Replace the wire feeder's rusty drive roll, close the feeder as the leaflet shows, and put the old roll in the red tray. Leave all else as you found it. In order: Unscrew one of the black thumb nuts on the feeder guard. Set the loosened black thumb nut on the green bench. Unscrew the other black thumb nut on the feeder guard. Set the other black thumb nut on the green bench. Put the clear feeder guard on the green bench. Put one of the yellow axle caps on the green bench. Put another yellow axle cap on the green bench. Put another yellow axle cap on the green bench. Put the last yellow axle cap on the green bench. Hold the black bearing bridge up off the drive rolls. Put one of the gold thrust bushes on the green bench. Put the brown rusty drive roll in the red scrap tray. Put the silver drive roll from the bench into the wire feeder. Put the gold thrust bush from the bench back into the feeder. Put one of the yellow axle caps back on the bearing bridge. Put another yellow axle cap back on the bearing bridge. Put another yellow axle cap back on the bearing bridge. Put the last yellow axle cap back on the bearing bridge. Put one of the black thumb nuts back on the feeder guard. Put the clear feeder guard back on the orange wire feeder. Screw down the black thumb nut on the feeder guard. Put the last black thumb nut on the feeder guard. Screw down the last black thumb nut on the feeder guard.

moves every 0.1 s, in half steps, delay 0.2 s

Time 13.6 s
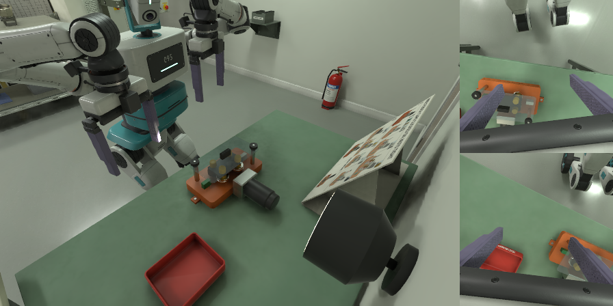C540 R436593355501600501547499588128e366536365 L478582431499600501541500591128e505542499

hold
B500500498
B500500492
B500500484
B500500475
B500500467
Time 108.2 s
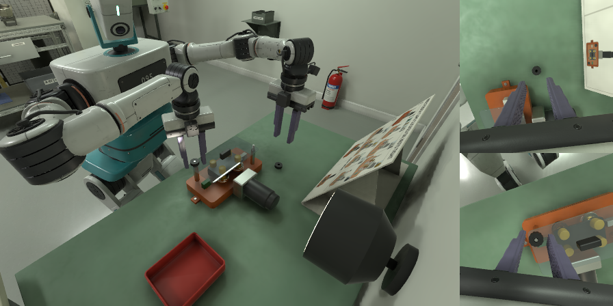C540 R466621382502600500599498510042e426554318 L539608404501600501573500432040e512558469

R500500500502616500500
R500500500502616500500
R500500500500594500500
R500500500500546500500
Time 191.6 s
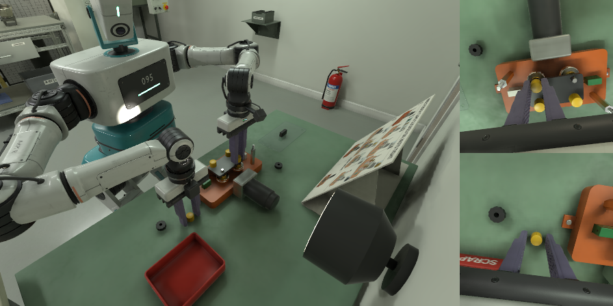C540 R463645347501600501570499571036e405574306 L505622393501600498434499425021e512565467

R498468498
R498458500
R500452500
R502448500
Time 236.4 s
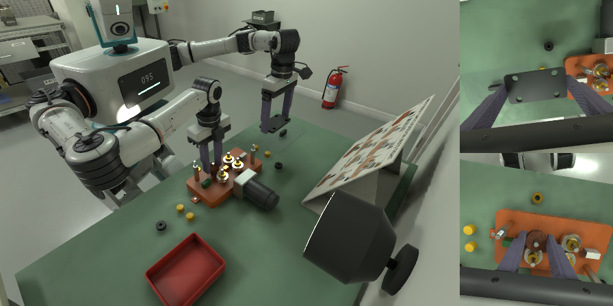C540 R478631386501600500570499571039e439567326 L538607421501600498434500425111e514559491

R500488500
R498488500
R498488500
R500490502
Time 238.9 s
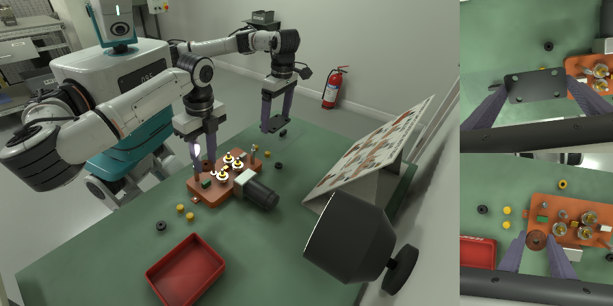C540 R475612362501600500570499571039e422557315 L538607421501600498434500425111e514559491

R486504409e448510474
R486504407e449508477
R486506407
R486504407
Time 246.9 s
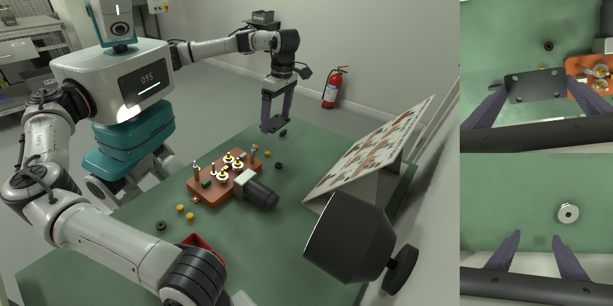C540 R497637257522594473580498560062e420573312 L538607421501600498434500425111e514559491

R504502522505498503500
R505502526505498503500
R508502531505498503500
R510508533507496505500
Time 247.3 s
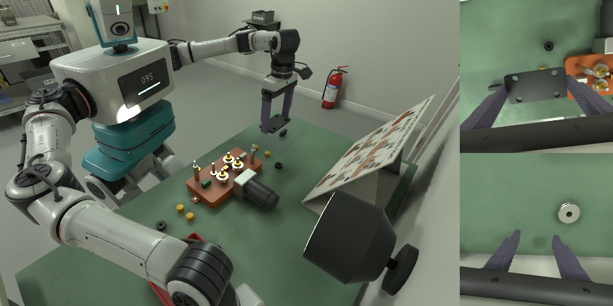C540 R498638262520595476580498561062e422573313 L538607421501600498434500425111e514559491

R508516529507496505500
R503524518
R502526508
R498522502
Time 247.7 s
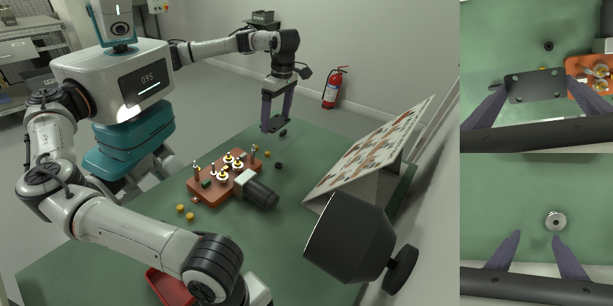C540 R499641267518596480578498562062e424574314 L538607421501600498434500425111e514559491

R498518500
R500512500
R500508500
hold
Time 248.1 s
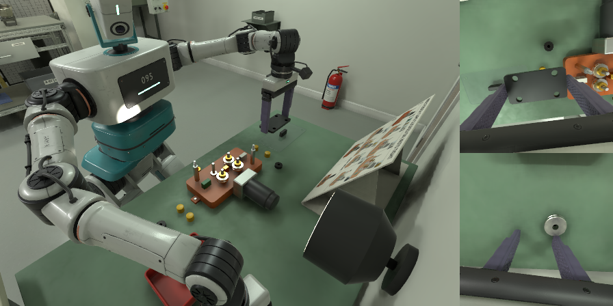C540 R499645268518596480578498562062e424575314 L538607421501600498434500425111e514559491

hold
hold
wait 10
R505498503500500500508
R509498506
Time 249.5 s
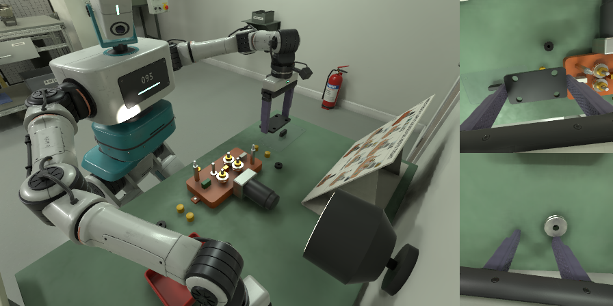C540 R499645268518596480578498562062e424576314 L538607421501600498434500425111e514559491

R514498509
R515498513
R514496522500500502500
R512496528503498504500
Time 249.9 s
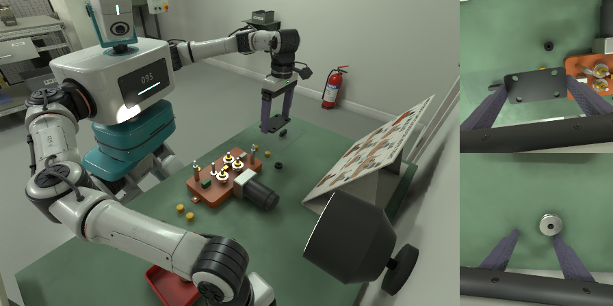C540 R502645270518596480578498562070e426575315 L538607421501600498434500425111e514559491

R500500529505496505500
R487504527507496507500
R482504522507498505500
R485504517507498503500
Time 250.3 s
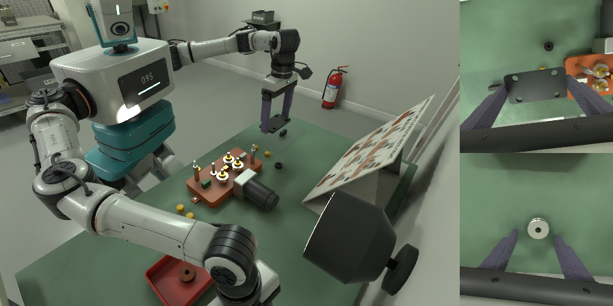C540 R502644276515598484577499564070e427575316 L538607421501600498434500425111e514559491

R492504512505498503500
R497502507
hold
hold
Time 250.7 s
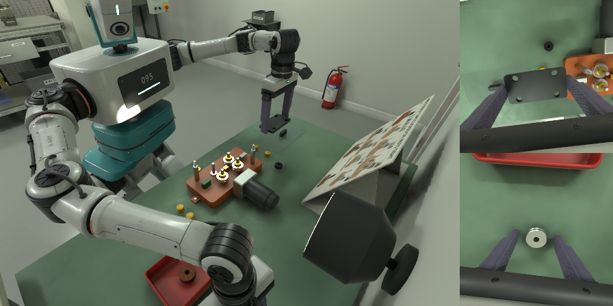C540 R500645279513598487576499565070e426575315 L538607421501600498434500425111e514559491

hold
R500500500500500500460
R498500500500500500460
R498500498500500500460
hold
R500500500500500500460
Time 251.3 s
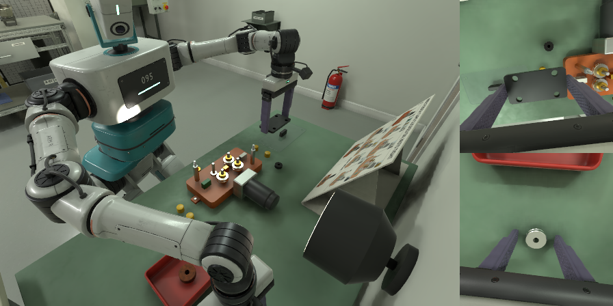C540 R500645279513598487576499565069e426575315 L538607421501600498434500425111e514559491

R500500502500500500460
R500500500500500500490
R500500500500500500490
R500500500500500500490
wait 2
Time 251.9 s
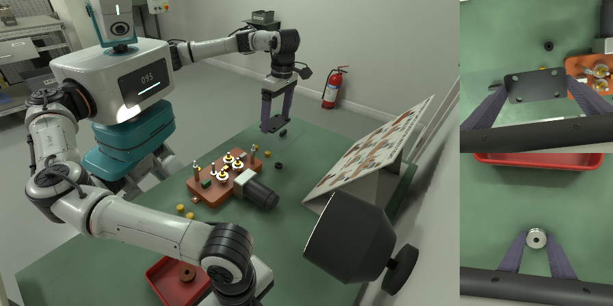C540 R500645279513598487576499565039e426575315 L538607421501600498434500425111e514559491

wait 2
R500492500
R498484502
R497472505
R497462505
R495450507
R492440512
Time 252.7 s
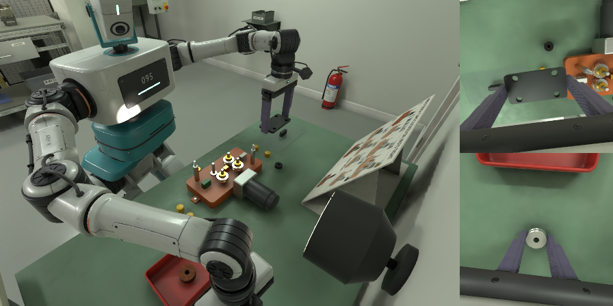C540 R499641279513598487576499565039e424573314 L538607421501600498434500425111e514559491

R489430525
R487430539
R486446562500496500500e471472487
R484464583500492502500
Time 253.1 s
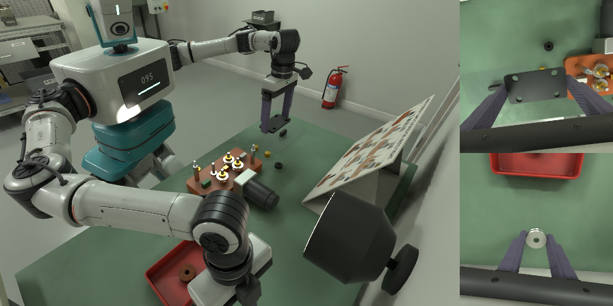C540 R497627283513598487576499565039e421567312 L538607421501600498434500425111e514559491

R484478593502492502500
R484484593502492502500
R482488593502492502500
R482488593502494500500
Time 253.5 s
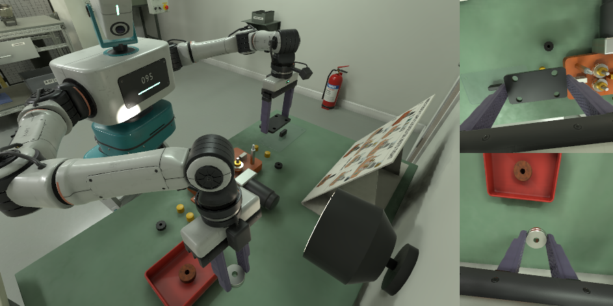C540 R494619301514598487573499568039e415564310 L538607421501600498434500425111e514559491

R484488595502494500500
R484488597502492502500
R487490598502492502500
R486490596500492502500
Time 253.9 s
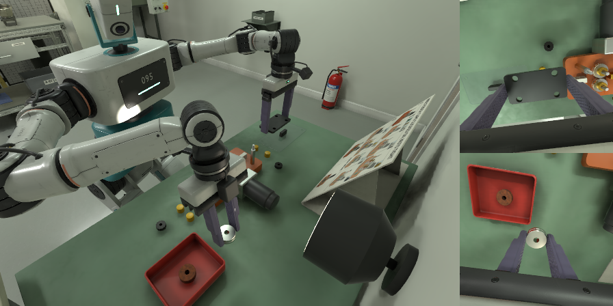C540 R490617322515598488569499572039e415563310 L538607421501600498434500425111e514559491

R486488593500494500500
R488488592502494500500
R486490593502492502500
R482490593502492502500e533484522
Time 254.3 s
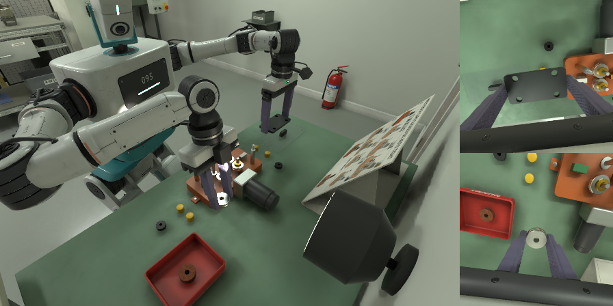C540 R487614343515598488565499576039e420561313 L538607421501600498434500425111e514559491

R482488595500494500500e536480526
R482488597500494500500e541480533
R484488597502492500500
R486490594502492500500
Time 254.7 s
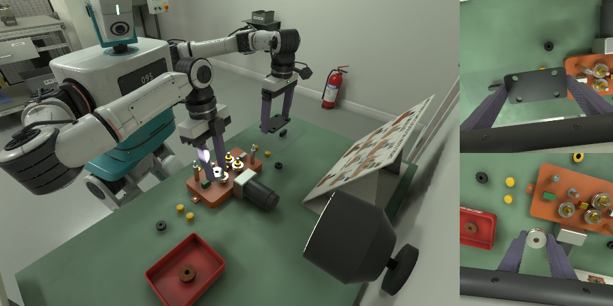C540 R483612364515598489561499579039e429557319 L538607421501600498434500425111e514559491

R487510580502494502500
R491532559500496502500
R496546531
R498550511
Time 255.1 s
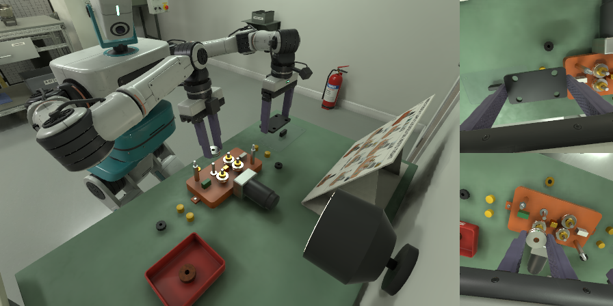C540 R480613382515598490557499582039e438556327 L538607421501600498434500425111e514559491

R500542500
R500532498
R500518498
R500508498
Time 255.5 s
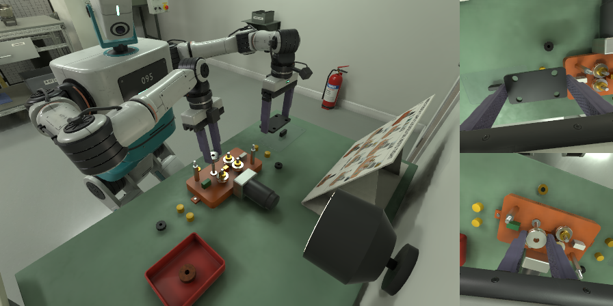C540 R480623385515598491557499582039e439560327 L538607421501600498434500425111e514559491

hold
hold
hold
hold
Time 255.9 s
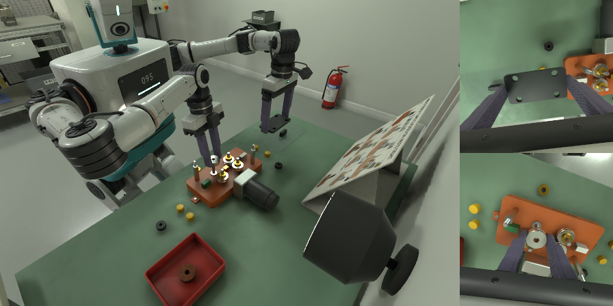C540 R480625385515598491557499582039e439561327 L538607421501600498434500425111e514559491

R496500499
hold
R498502500
R500504500
R500504500
R498504500
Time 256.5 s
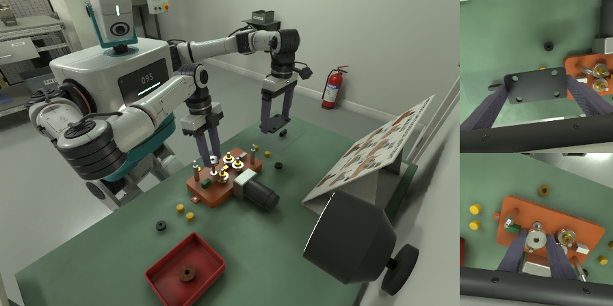C540 R479625384515598491557499582039e439561326 L538607421501600498434500425111e514559491

R498504500
R500504500
R500504500
R500504500
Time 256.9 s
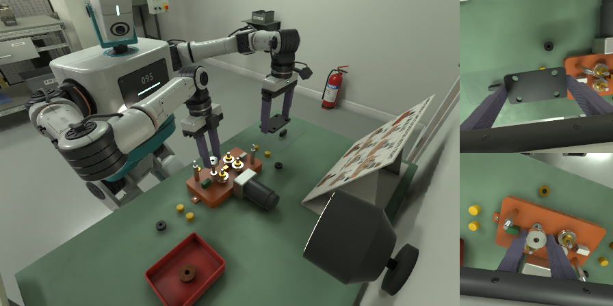C540 R479626385515598491557499582039e439562326 L538607421501600498434500425111e514559491

R500508500
R500510500
R498510500
R498510502
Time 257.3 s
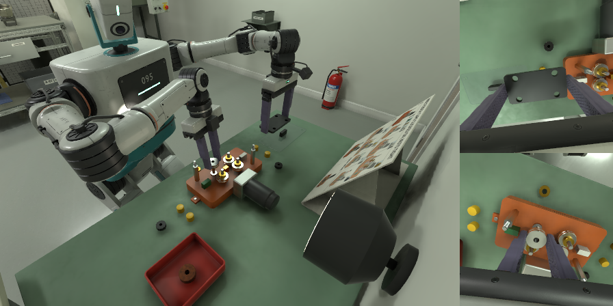C540 R479628384515598491557499582039e439563326 L538607421501600498434500425111e514559491

R498510500
R498510500
R500510500
R500510500
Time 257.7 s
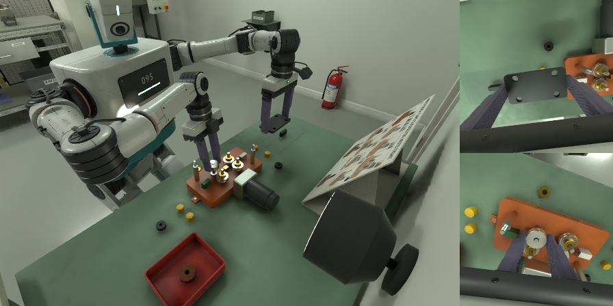C540 R479630385516598491557499582039e439564326 L538607421501600498434500425111e514559491

R500510500
R500510500
R500510500
R500510500
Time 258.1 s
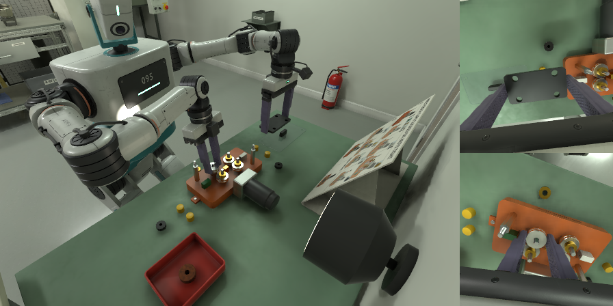C540 R479633385515598491557499582039e439566326 L538607421501600498434500425111e514559491

R500510500
R500508500
R500504500
R500502500
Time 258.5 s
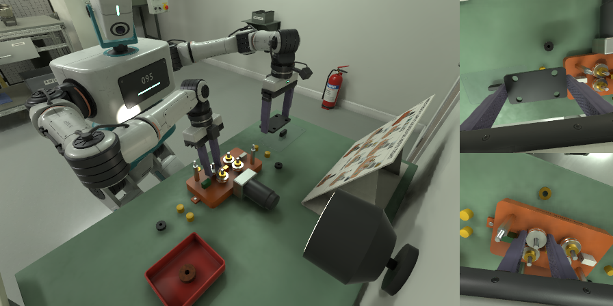C540 R479635385515598491557499582039e439567326 L538607421501600498434500425111e514559491

R498502500
R498502500
R500502500
R500502500
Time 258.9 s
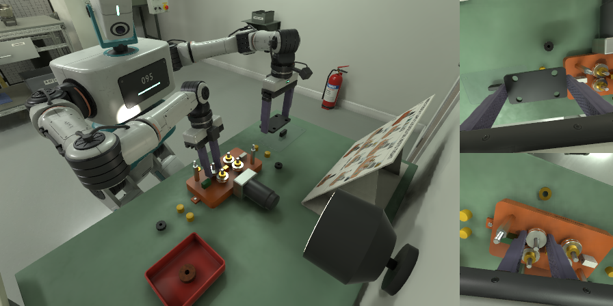C540 R479636385516598491557499582039e439567326 L538607421501600498434500425111e514559491

R500502500
R500504500
hold
R500500500
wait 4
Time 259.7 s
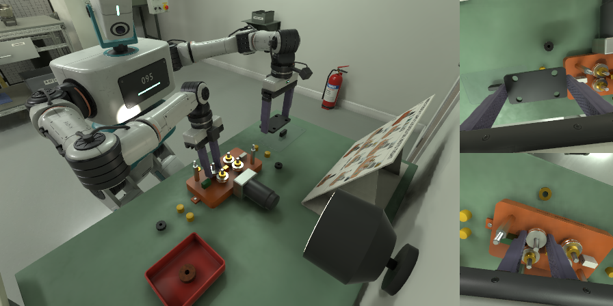C540 R479636385515598491557499582039e439567326 L538607421501600498434500425111e514559491

hold
R500500500500500500515
R500500500500500500509
hold
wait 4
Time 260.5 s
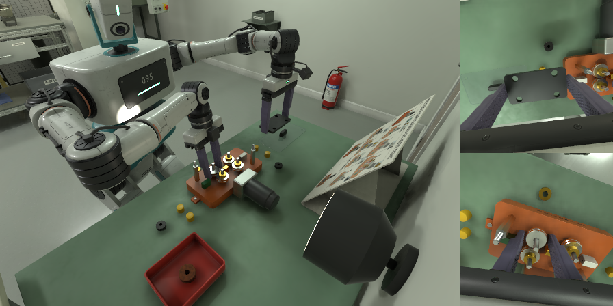C540 R479636385515598491557499582048e439567326 L538607421501600498434500425111e514559491

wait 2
R498494500
R498488500
R500480500
R502470500
R502460500
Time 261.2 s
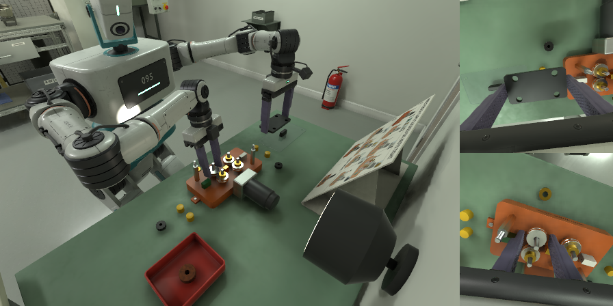C540 R479634385515598491557499582048e439566326 L538607421501600498434500425111e514559491

R496456503
R490456510502502502500
R479462518505506505500
R460482532508514511500
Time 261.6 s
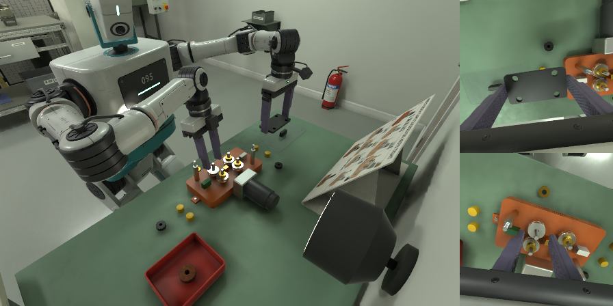C540 R478624386515598491557498582048e439561327 L538607421501600498434500425111e514559491

R441504542511518514500
R441524542513518514500
R452534534511516514500
R470546522506510509500
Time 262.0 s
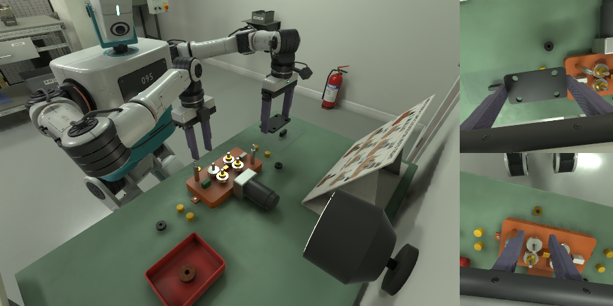C540 R467624394506600498567498574048e440562328 L538607421501600498434500425111e514559491

R488556511
R496554503
R500544500
R500534500
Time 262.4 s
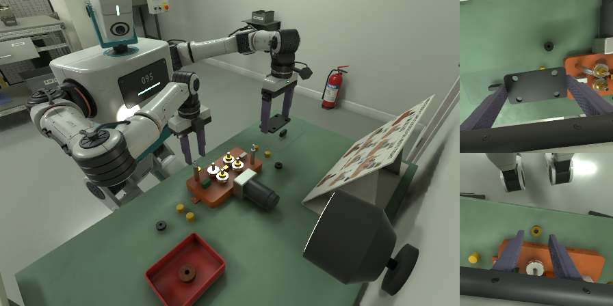C540 R462635398502600500570499571048e441569328 L538607421501600498434500425111e514559491

R500526500
R500516500
R502510500
hold
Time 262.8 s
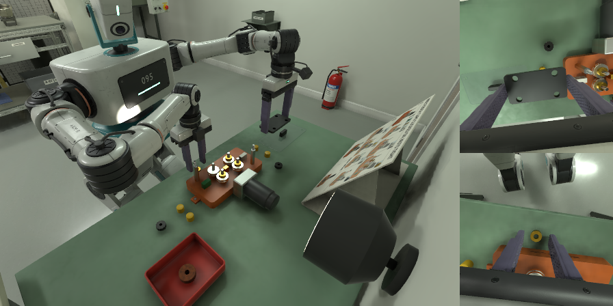C540 R463641398502600500570499571048e441572328 L538607421501600498434500425111e514559491

R500500500
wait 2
R500502498502500500489
R500504498
R500508500
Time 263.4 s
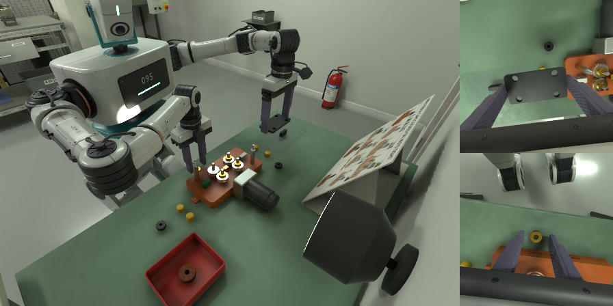C540 R463641398502600500570498571048e440573327 L538607421501600498434500425111e514559491

R500512500
R502512498
R502510498
R500508498
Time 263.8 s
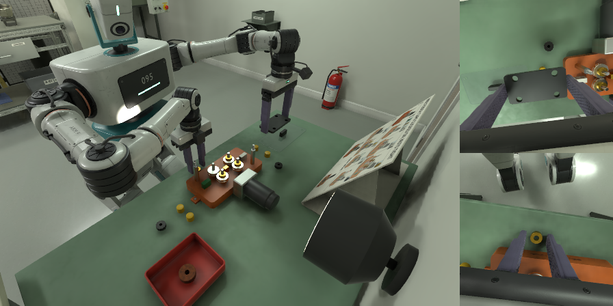C540 R463643397502600501570498571037e440574327 L538607421501600498434500425111e514559491

R500506500
R500502500
hold
hold
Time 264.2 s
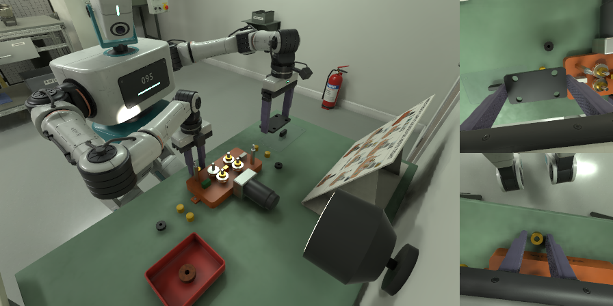C540 R463645397502600501570498571037e440575327 L538607421501600498434500425111e514559491

R500500500500500500464
hold
hold
hold
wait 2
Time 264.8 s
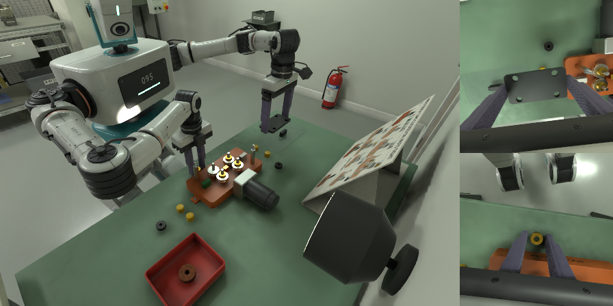C540 R463645397502600501570498571023e440575327 L538607421501600498434500425111e514559491

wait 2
R500494500
R500486500
R500476500
R500468500
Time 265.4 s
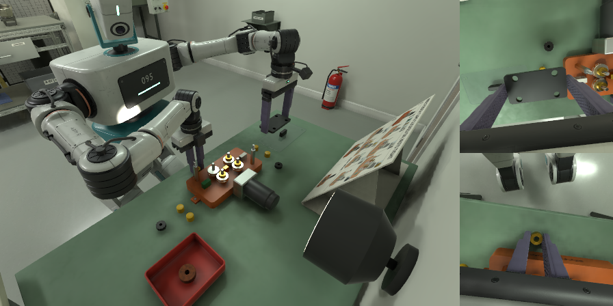C540 R463643397502600501570498571023e440574327 L538607421501600498434500425111e514559491

R500456500
R498448500
R500438498e498458502
R505434493
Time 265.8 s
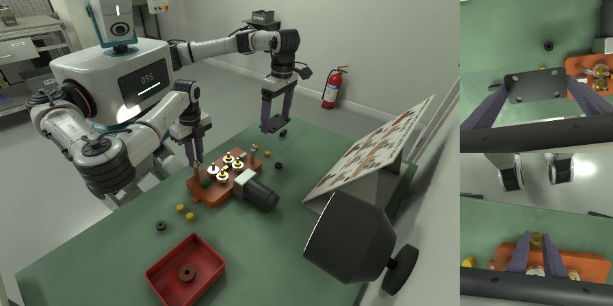C540 R463634397502600501570498571023e440569327 L538607421501600498434500425111e514559491

R524442479
R544456467
R551474459
R550490462
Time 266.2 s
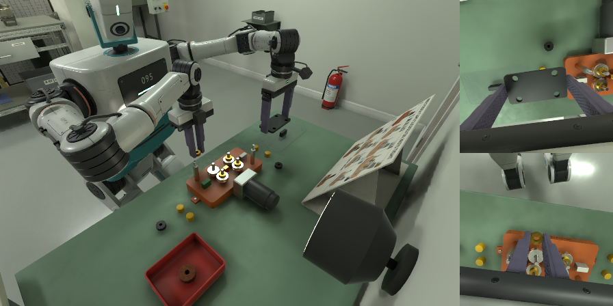C540 R468622393502600501570498571023e439562326 L538607421501600498434500425111e514559491

R542502467
R533508473
R521514484
R509518494
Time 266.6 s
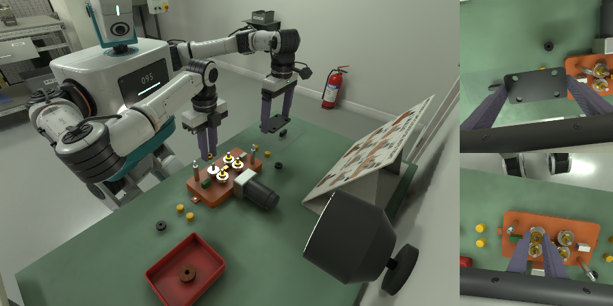C540 R477621385501600501570498571023e438563325 L538607421501600498434500425111e514559491

R502512500
R500506502
hold
hold
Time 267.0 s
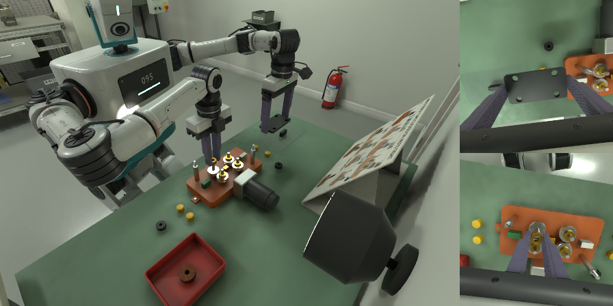C540 R479624385502600501570498571023e438564325 L538607421501600498434500425111e514559491

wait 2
R499504504
R499506504
R498506502
R498504502
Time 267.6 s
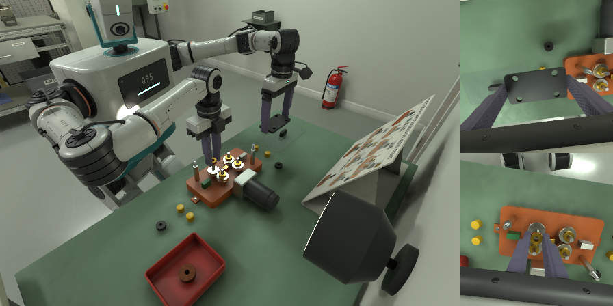C540 R479625385502600501570498571023e438565326 L538607421501600498434500425111e514559491

R500506502
R500506502
R500506500
R500504500
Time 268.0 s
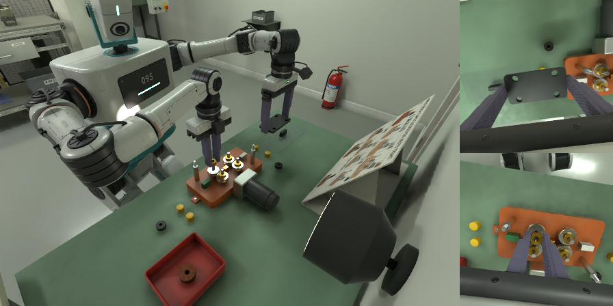C540 R478626386502600501570498571023e438565326 L538607421501600498434500425111e514559491

R500504500
R500506500
R500508500
R502508502
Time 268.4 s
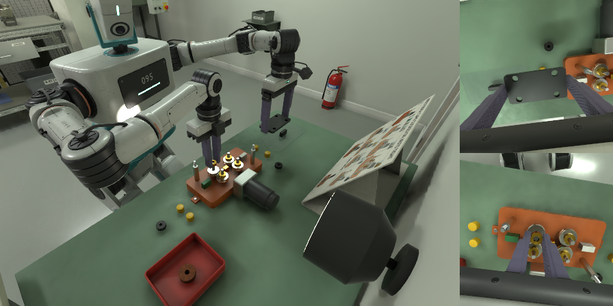C540 R478627386502600501570498571023e438566326 L538607421501600498434500425111e514559491

R502508502
R500510502
R500510502
R500510500
